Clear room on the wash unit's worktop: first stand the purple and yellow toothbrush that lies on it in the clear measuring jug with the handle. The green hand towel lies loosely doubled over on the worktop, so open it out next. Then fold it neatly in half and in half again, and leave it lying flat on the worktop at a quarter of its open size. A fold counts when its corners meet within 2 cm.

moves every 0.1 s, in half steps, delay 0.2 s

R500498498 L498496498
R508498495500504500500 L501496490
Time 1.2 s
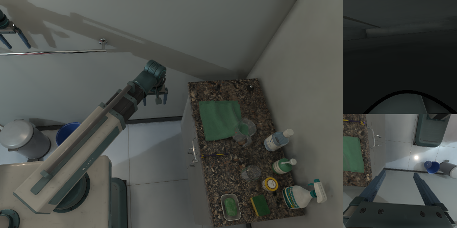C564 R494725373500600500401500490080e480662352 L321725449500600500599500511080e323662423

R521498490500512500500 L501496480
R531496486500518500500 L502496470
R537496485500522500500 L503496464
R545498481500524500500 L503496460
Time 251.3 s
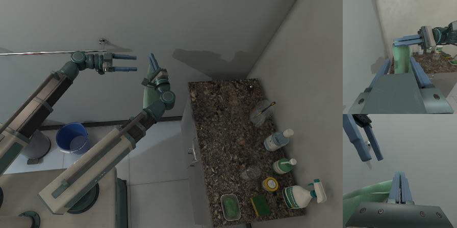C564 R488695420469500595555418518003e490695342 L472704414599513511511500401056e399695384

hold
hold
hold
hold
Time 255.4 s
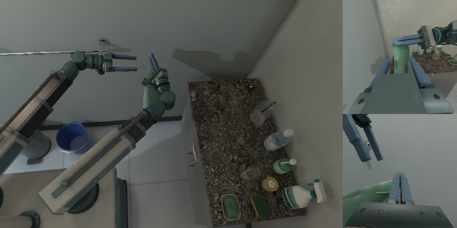C564 R487695420469499595555418517003e490695342 L472704414598514511511499401056e399695384

R498472498512500499500 L495516488499498510500
R498470498512500499500 L493518485499500510494
R496468498514502499500 L493518487499500510500
R496466496514502497500 L493520487499500512493
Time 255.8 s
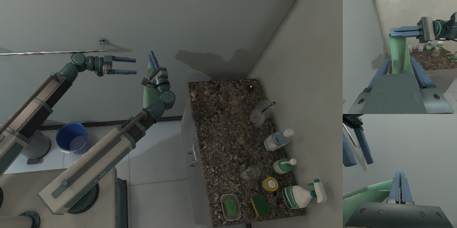C564 R487690420469492595554417511003e490695342 L471708412597520511512499401059e399695382

R498466496516502497500 L493522485499498512500
R500464496516500499500 L493522483499498512500
R498464496516500499500 L493522483499500512500
R498464498516502497500 L493522485499500512497
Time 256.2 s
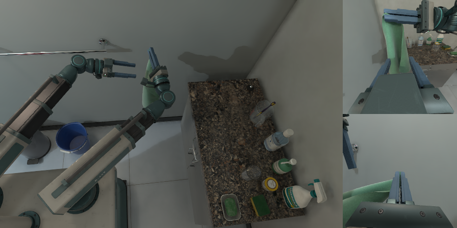C564 R487684420470482594553415501003e489695343 L470713409595528512512500401052e399695379

R496464498516502497500 L493522483499498512500
R496464498516502499500 L493522483499498514500
R498464496516502499500 L493522483497500512500
R498466496516504497500 L493520485497500512500
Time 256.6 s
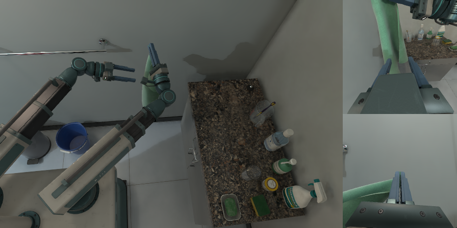C564 R487678420470472591551415491003e489695344 L469718406592537512513500401049e399695376

R498468498516504497500 L493520485499500512500
R498468498516502499500 L493520485499500510497
R498468498516502499500 L493518485499498510507
R496470498514502499500 L495516486499498510500
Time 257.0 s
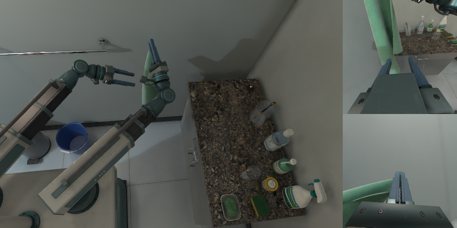C564 R488671420471462588550416480003e489695346 L468723403588545512513500401049e401695374

R496474496512502499500 L495514488499500510500
R498476496512502499500 L495512490497500508505
R498478496510502499500 L495510490497500508500
R498480496508502501500 L495508490500500506500
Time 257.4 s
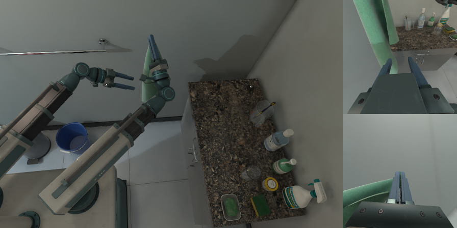C564 R488666420472453584549418471003e489695348 L467728401585552512514500401046e402695371

R498486496506502500500 L496504494500500504500
R496492496
hold
hold
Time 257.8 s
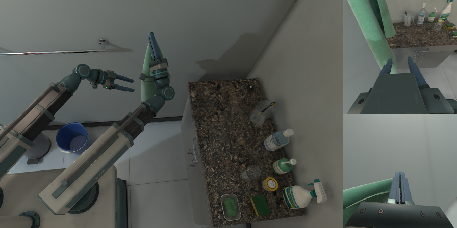C564 R488663420473449581548420465003e488695349 L467730399582555512514500401044e402695370

hold
hold
hold
hold
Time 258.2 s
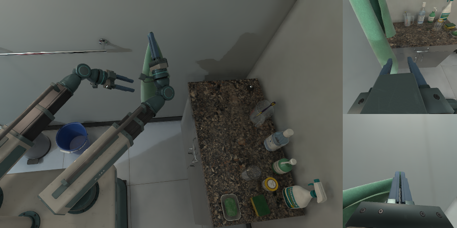C564 R488663420473448581548420465003e488695349 L467730399582556511514500401044e403695370

hold
hold
hold
hold
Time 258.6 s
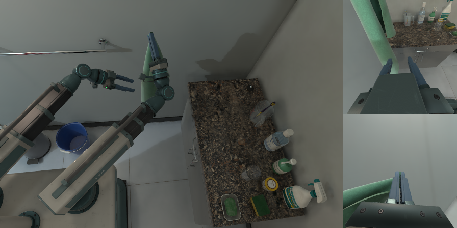C564 R488663420473449581548420465003e488695349 L467730399582556512514500401044e403695370

hold
hold
hold
hold
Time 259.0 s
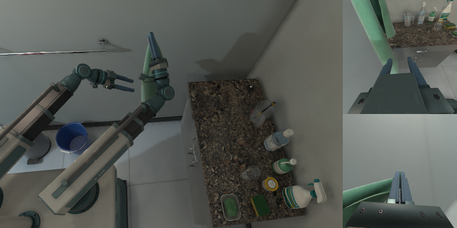C564 R488663420473449581548420465003e488695349 L467730399582556512514500401044e403695370

hold
hold
hold
hold
hold
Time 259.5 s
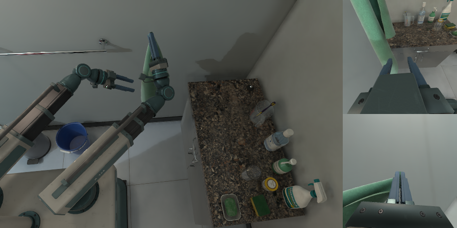C564 R488663420473449581548420465003e488695349 L467730399582556512514500401044e403695370

hold
hold
hold
hold
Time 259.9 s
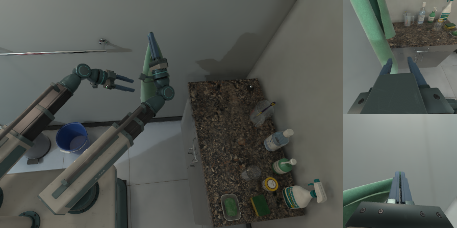C564 R488663420473449581548420465003e488695349 L467730399582556512514500401044e403695370

hold
hold
hold
hold
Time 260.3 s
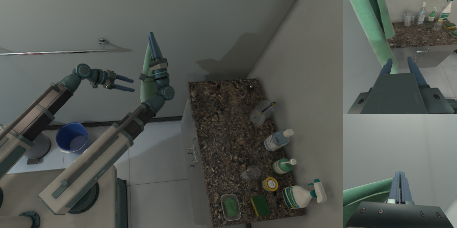C564 R488663420473449581548420465003e488695349 L467730399582556512514500401044e403695370

hold
hold
hold
hold
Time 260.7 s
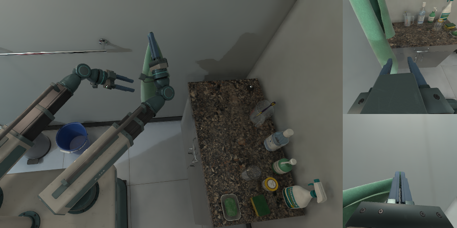C564 R488663420473449581548420465003e488695349 L467730399582556512514500401044e403695370

hold
hold
hold
hold
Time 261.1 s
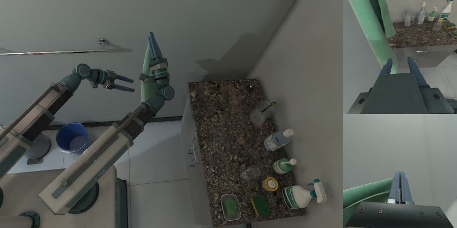C564 R488663420473449581548420465003e488695349 L467730399582556512514500401044e403695370

hold
hold
hold
hold
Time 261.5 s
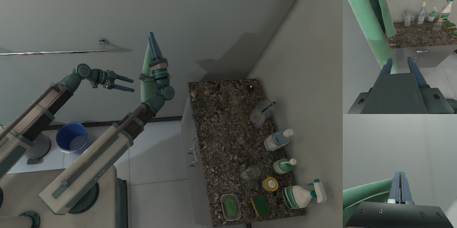C564 R488663420473449581548420465003e488695349 L467730399582556512514500401044e403695370

hold
hold
hold
hold
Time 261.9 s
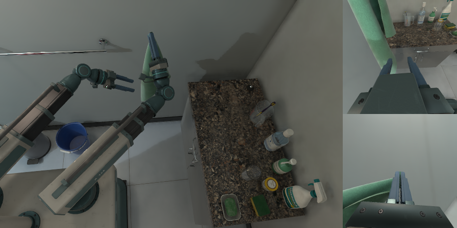C564 R488663420473449581548420465003e488695349 L467730399582556512514500401044e403695370

hold
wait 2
L500490500502500496503
L504484504502498494497
L506480506501498490500
